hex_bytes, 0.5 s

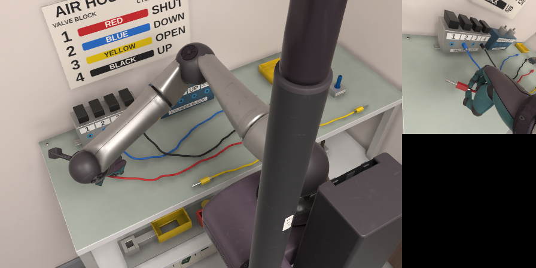R -306 919 677, -20 98 3, 31 3 95, 0, tips 17 35 106, 19 55 108, 6 45 63, -10 43 56, -22 42 51. Base. Camera 964, -2 74 67, 100 3 0

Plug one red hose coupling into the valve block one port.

95C99081E7377DDC7EFE7800800800800800800800800800800800800800800800800800800
